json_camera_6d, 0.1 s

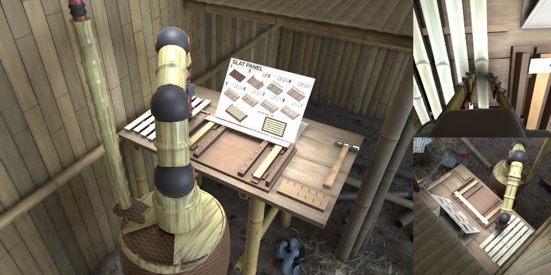R -102 -105 1620, 2 80 60, 84 31 -45, 31. Base. Camera 1713, -2 -80 -61
{"arm": {"position": [-0.102, -0.105, 1.620], "rotation": [0.548, -0.507, 0.665, 0.836, 0.314, -0.450], "gripper": 0.031}, "base": [0.000, 0.000, 0.000]}

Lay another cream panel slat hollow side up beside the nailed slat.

{"arm": {"position": [-0.102, -0.109, 1.617], "rotation": [0.548, -0.509, 0.664, 0.836, 0.315, -0.449], "gripper": 0.000}, "base": [0.000, 0.000, 0.000]}
